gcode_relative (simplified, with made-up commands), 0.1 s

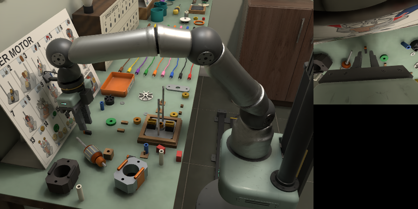R 557 249 41, -14 1 -99, -9 -100 0, 22. Camera 210 873 597, 17 -80 -58, -98 -20 0

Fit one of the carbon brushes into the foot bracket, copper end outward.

G91 G1 X0.2 Y0.1 Z-1.5
